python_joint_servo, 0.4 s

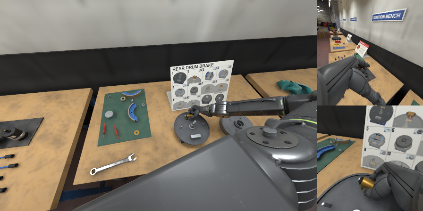R joints 50 92 -101 116 39 -3 88, 350 -332 66, -1 62 -78, 95 -23 -20, 8, tips 13 24 104, 13 51 105, 5 38 52, -8 36 47, -18 35 43. L joints 57 137 -42 140 83 -38 109, 365 410 472, 65 -36 -67, -51 -86 -3, 81, tips 13 10 103, 18 -89 104, 3 -89 105, -11 -90 102, -24 -88 86. Torso joints 786. Base. Head -23 54. Camera 117 -28 646, 54 -23 -81, -39 -92 0
right.servo_j([0.869, 1.612, -1.755, 2.021, 0.677, -0.056, 1.543])
right.gripper.move(0.008)
right.move_thumb(0.013, 0.024, 0.104)
right.move_index(0.013, 0.051, 0.105)
right.move_middle(0.005, 0.038, 0.052)
right.move_ring(-0.008, 0.036, 0.047)
right.move_little(-0.018, 0.035, 0.043)
left.servo_j([1.002, 2.393, -0.728, 2.447, 1.450, -0.662, 1.900])
left.gripper.move(0.081)
left.move_thumb(0.013, 0.010, 0.103)
left.move_index(0.018, -0.089, 0.104)
left.move_middle(0.003, -0.089, 0.105)
left.move_ring(-0.011, -0.090, 0.102)
left.move_little(-0.024, -0.088, 0.086)
torso.move(0.786)
base.move(0.000, 0.000, 0.000)
head.move(-0.398, 0.950)

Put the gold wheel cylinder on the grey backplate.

right.servo_j([0.835, 1.610, -1.716, 2.011, 0.729, -0.057, 1.486])
right.gripper.move(0.000)
right.move_thumb(0.014, 0.042, 0.098)
right.move_index(0.016, 0.035, 0.098)
right.move_middle(0.005, 0.037, 0.053)
left.servo_j([1.000, 2.391, -0.725, 2.447, 1.448, -0.664, 1.903])
